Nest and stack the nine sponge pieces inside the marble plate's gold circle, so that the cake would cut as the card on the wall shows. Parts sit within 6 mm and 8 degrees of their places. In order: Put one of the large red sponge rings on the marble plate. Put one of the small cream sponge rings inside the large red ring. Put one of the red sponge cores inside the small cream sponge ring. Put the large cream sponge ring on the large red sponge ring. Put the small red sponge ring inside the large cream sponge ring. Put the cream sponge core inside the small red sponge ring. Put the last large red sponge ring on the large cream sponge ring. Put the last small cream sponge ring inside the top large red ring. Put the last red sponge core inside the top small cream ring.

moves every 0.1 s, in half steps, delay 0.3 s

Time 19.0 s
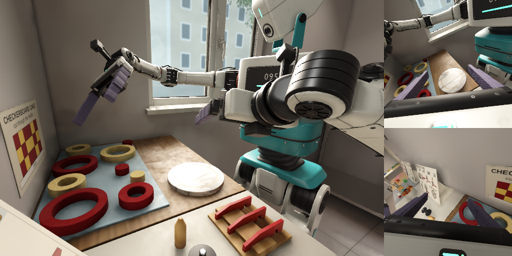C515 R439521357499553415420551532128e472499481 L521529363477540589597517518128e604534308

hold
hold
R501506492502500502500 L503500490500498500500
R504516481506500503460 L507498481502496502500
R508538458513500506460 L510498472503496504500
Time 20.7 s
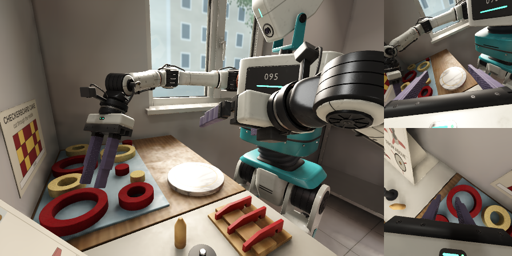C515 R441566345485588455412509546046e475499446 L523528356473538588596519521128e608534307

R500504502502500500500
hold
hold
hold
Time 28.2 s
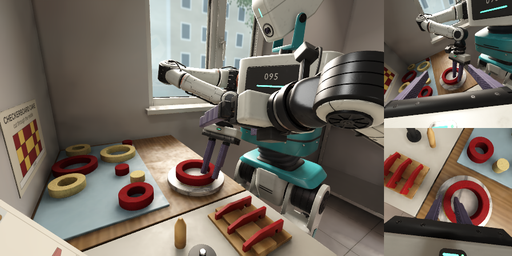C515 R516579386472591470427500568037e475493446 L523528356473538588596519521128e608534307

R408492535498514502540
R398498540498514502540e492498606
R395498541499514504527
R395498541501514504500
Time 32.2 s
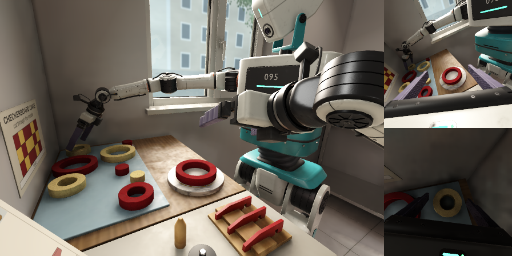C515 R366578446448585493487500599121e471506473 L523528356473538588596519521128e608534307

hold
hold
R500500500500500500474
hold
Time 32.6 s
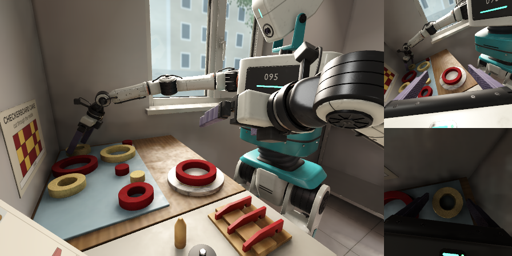C515 R366581446448585493487500599121e472508472 L523528356473538588596519521128e608534307

hold
hold
hold
hold
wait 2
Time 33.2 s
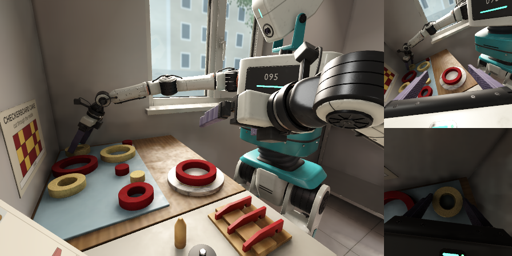C515 R366581446448585493487500599098e472509472 L523528356473538588596519521128e608534307

R500494500
R500486500
R500466500
R504450497
R519440493500494500500
R541444486500486500500
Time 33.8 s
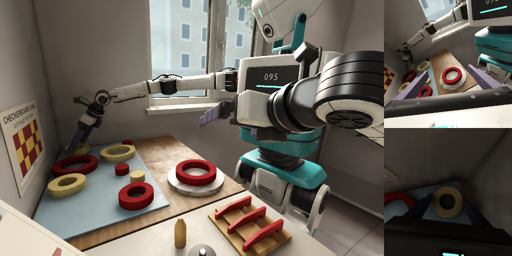C515 R366579446448585493487500599098e472508472 L523528356473538588596519521128e608534307

R565460477500476500500e514458587
R588480468500468498500e522468590
R600494462500464498500e525480581
R606498461500462498500e526496573
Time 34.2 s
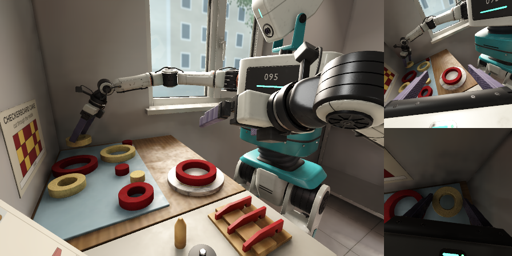C515 R372567444447584490480499598098e472499483 L523528356473538588596519521128e608534307

R608500461500460498500e527504565
R606502461500460498500e526506555
R605502459500460498500e522508543
R608502461500462498500e521506537
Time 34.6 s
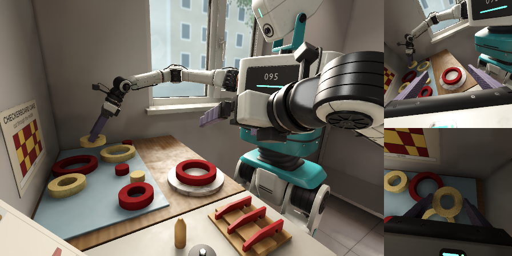C515 R394565435452585476454499589098e478494501 L523528356473538589596519521128e608534307

R608502461500462498500e521508535
R608500461500460498500e518504528
R608502463500460498500
R608500461500462498500
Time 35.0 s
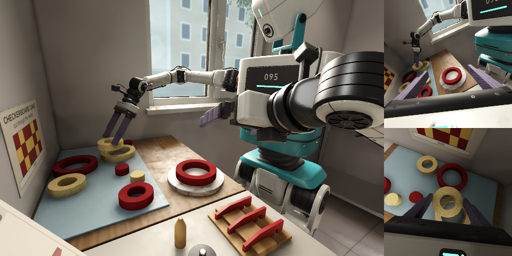C515 R417565426461585463431499572098e484496512 L523528356473538588596519521128e608534307

R608500463500462498500
R608500463500460498500
R610502463500460498500
R608502465500462498500
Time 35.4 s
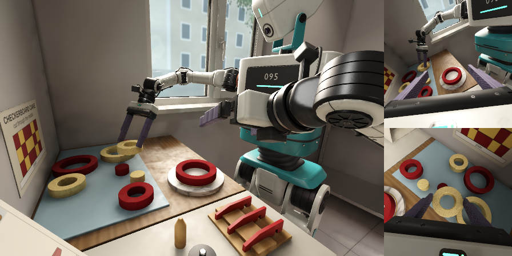C515 R441565417474585454413499549098e487497517 L523528356473538588596519521128e608534307

R608500465500462498500
R608500465500462498500
R609500467500462500500e484488474
R607498467500462500500e480484468
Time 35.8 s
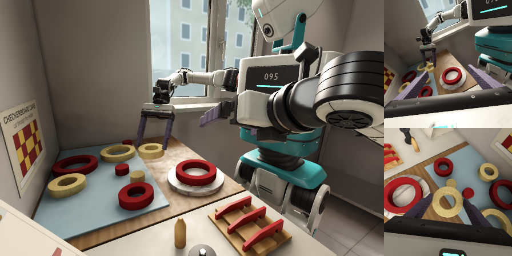C515 R465565409489585448402500521098e487498517 L523528356473538588596519521128e608534307

R605498468500462498500e477486461
R603502468500464498500e475488451
R583504475500472500500
R560504484500480500500
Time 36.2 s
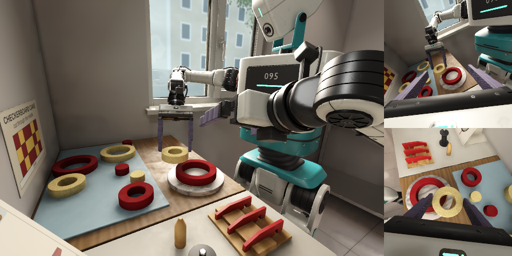C515 R489565401504585447400500492098e484496512 L523528356473538588596519521128e608534307

R533506491500488498500
R514512496500494498500
R502514498
R500510500
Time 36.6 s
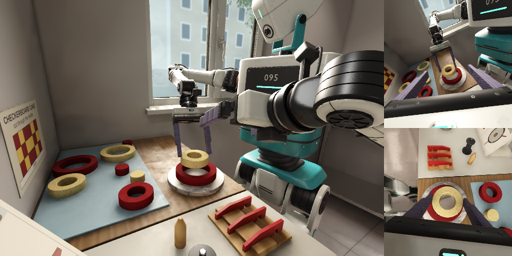C515 R504566396514585449404500473098e479493502 L523528356473538588596519521128e608534307

R500506500
hold
hold
hold
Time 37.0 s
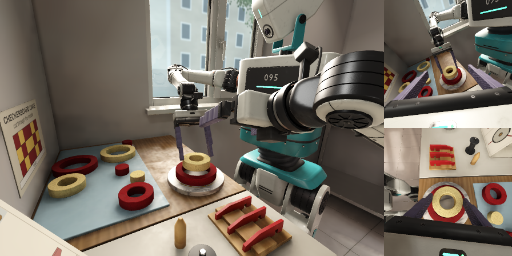C515 R506569396516585450404501471098e478494501 L523528356473538588596519521128e608534307

R498500502
R498504502
R501512504
R501520504
R500526502
R498528500
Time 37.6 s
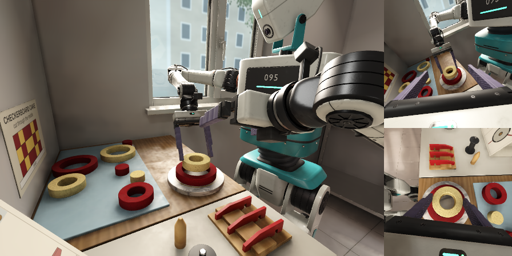C515 R506569396516585450404500471098e478495501 L523528356473538588596519521128e608534307

R500522500
R500514500
R500506500
R500502500500500500514
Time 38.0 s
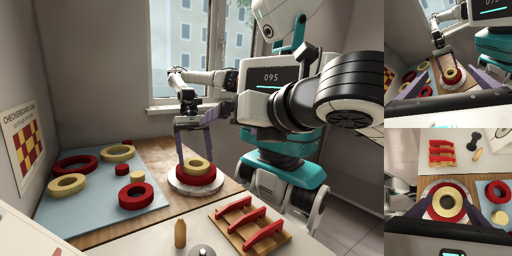C515 R506574396516585450404500471098e477497500 L523528356473538588596519521128e608534307

R502500500500500500509
hold
R500500500
hold
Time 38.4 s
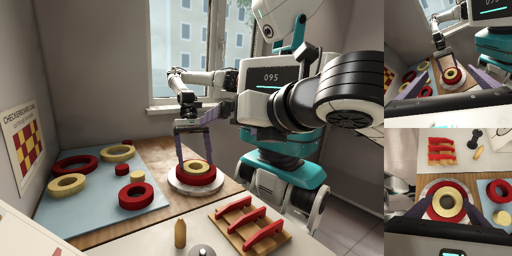C515 R505577396516585450404500471098e477498500 L523528356473538588596519521128e608534307

hold
hold
R500492500
R498484500500502500463
R486472502500506500500
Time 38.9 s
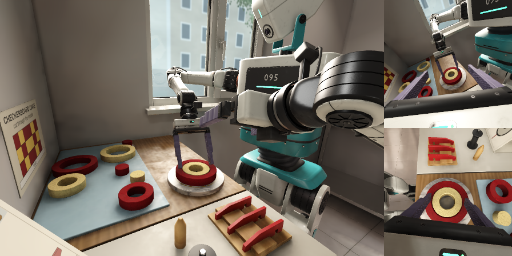C515 R506577396516585450404500471107e477498500 L523528356473538588596519521128e608534307

R472466502502514500500e506482513
R454476502506524499500
R436492503508530499500
R428498502506534497500
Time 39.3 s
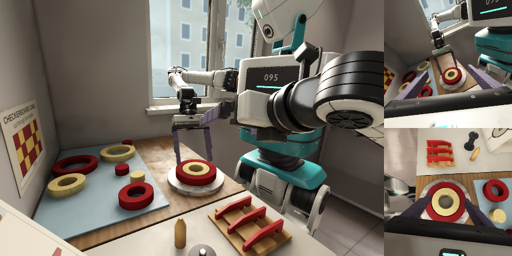C515 R503572396514585449403501474107e478497501 L523528356473538588596519521128e608534307

R426500504506536497500
R426500504508538499500
R426500504508538499500
R426502504508536499500
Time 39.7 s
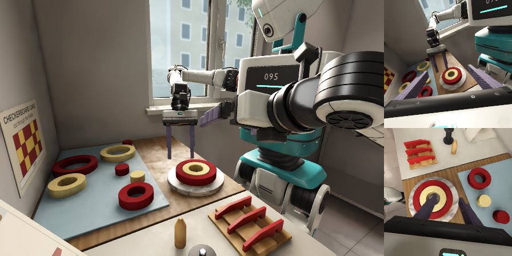C515 R489570397504587451400503498070e479495503 L523528356473538588596519521128e608534307

R424502506508536499500e494490485
R424500506508538499500e494488483
R426500506508538499500e493488477
R428502506508536499500
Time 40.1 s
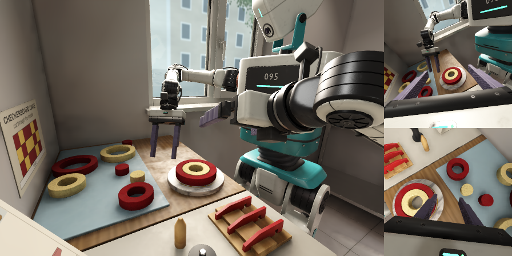C515 R475570398493590456403504523070e478494501 L523528356473538588596519521128e608534307

R428500506508536499500
R428500508508536499500
R428502508508536499500
R432502507506536499500
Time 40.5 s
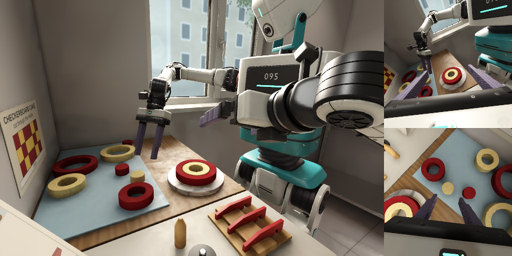C515 R456570400483593467415503553070e476492497 L523528356473538588596519521128e608534307

R438502506506532499500
R454508504506522499500
R474514502504514499500
R488516502
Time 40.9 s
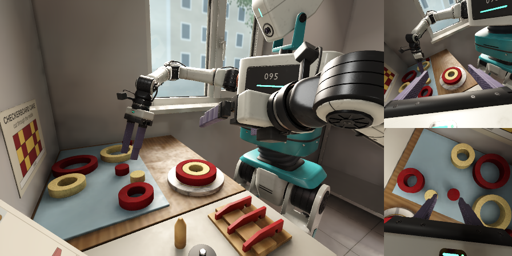C515 R441571402477595477433501574070e474491490 L523528356473538588596519521128e608534307

R496516501
R500512500
hold
hold
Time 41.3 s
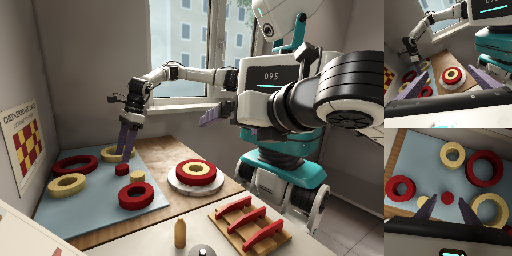C515 R436574403476595482440500580070e473491485 L523528356473538588596519521128e608534307

hold
R495504497e499496492
R491508493e498498488
R493516491e499502490
R495528495
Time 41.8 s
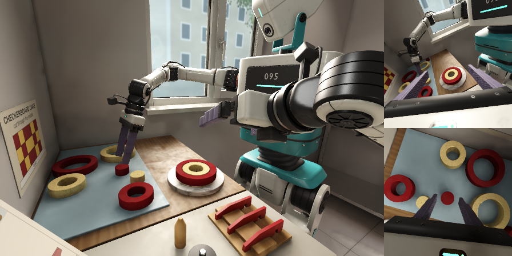C515 R436575403475595482440500580070e473492485 L523528356473538588596519521128e608534307

R496528499
R498524500
R500514500
R500506498
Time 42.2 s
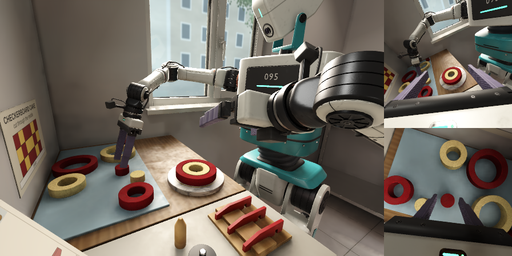C515 R434578401476595482440500580070e473492482 L523528356473538588596519521128e608534307

hold
hold
R500500500500500500476
hold
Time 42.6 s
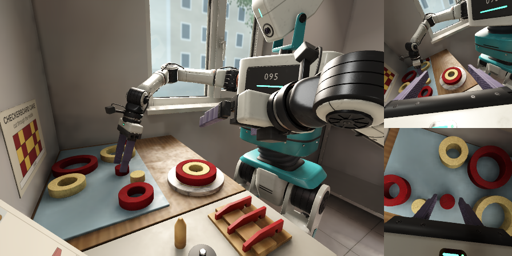C515 R434582401475595482440500580070e472494482 L523528356473538588596519521128e608534307

hold
hold
hold
hold
hold
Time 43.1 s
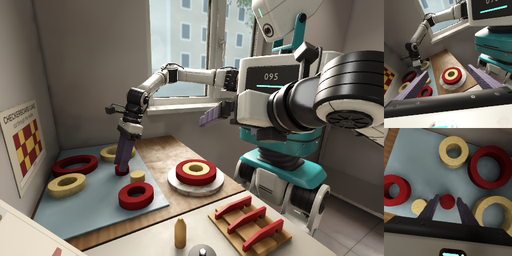C515 R434582401475595482440500580049e472494482 L523528356473538588596519521128e608534307

hold
R502494500
R502484500
R500466500
R504450499
R520442499
R540444499
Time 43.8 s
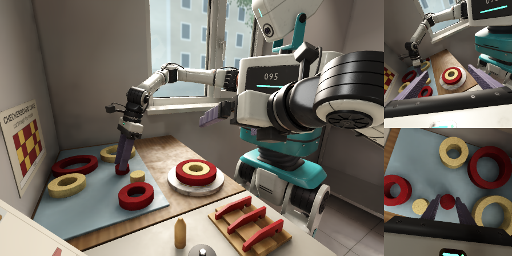C515 R434581401475595482440500580049e472493482 L523528356473538588596519521128e608534307

R568462499500498500500
R592482496
R604492494500498500500e504480499
R608498493502496498500
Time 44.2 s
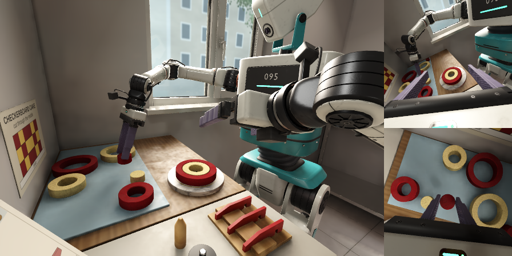C515 R439569401475595481440500580049e473489485 L523528356473538588596519521128e608534307

R610500493502496498500
R610502495500496498500
R610502493500496498500
R610502493502496498500
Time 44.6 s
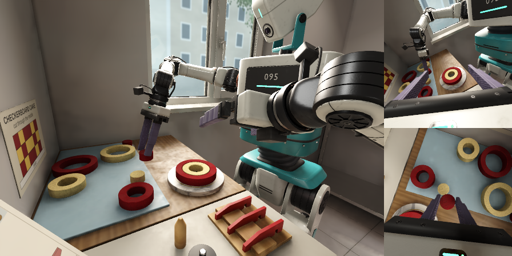C515 R458566400475595481439500579049e474485486 L523528356473538588596519521128e608534307

R606502494502496498500e499482446
R598500495
R576502498500498498500
R550508499
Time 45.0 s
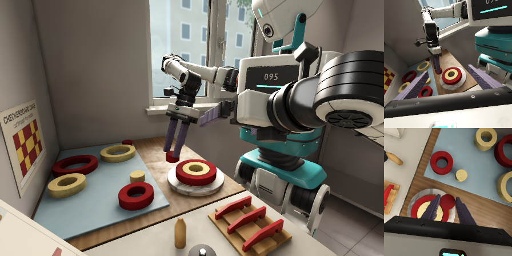C515 R485566397476595480436500577049e474484478 L523528356473538588596519521128e608534307

R526512498500498500500
R510514499
R502512500
R498510498
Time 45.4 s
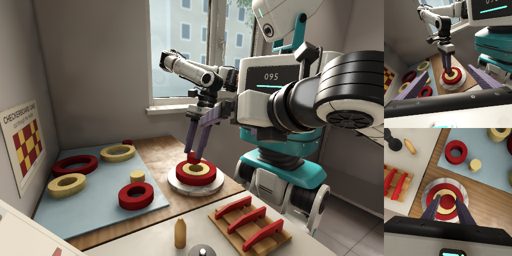C515 R502567396477595480435500576049e474481467 L523528356473538588596519521128e608534307

hold
hold
hold
R500502500
